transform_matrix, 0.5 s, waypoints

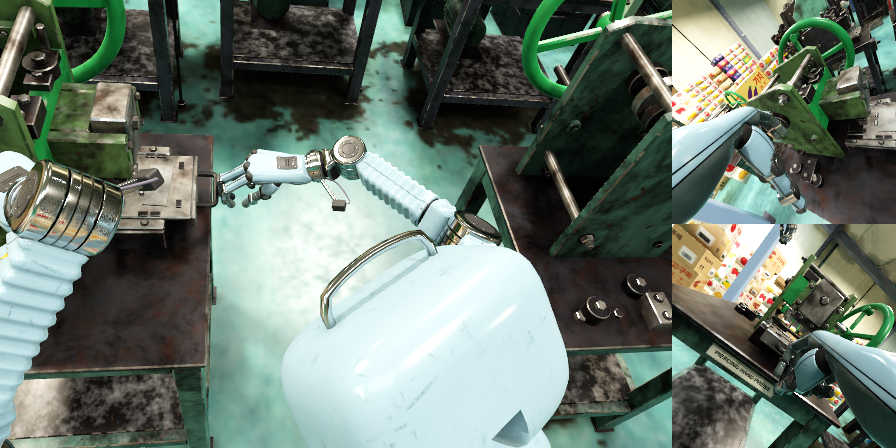R 626 -328 32, 24 25 -94, 66 66 35, 14, tips 16 74 127, 25 104 128, 7 105 127, -9 63 72, -20 61 63. L 610 50 340, 0 0 -100, -100 0 0, 108, tips 16 -23 126, 25 -155 127, 7 -155 127, -11 -156 122, -28 -156 103. Camera 141 185 919, 27 -54 -79, -77 -62 16
right matrix: -0.708 0.663 0.244 0.626 0.707 0.663 0.248 -0.328 0.003 0.348 -0.938 0.032; gripper: 0.014; thumb: 0.016 0.074 0.127; index: 0.025 0.104 0.128; middle: 0.007 0.105 0.127; ring: -0.009 0.063 0.072; little: -0.020 0.061 0.063
left matrix: 0.001 -1.000 -0.001 0.610 -1.000 -0.001 0.001 0.050 -0.001 0.001 -1.000 0.340; gripper: 0.108; thumb: 0.016 -0.023 0.126; index: 0.025 -0.155 0.127; middle: 0.007 -0.155 0.127; ring: -0.011 -0.156 0.122; little: -0.028 -0.156 0.103

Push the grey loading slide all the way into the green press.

right matrix: -0.707 0.664 0.243 0.636 0.707 0.663 0.247 -0.318 0.003 0.346 -0.938 0.032; thumb: 0.016 0.074 0.126; ring: -0.010 0.063 0.072
left matrix: 0.001 -1.000 -0.001 0.610 -1.000 -0.001 0.000 0.051 0.000 0.001 -1.000 0.340
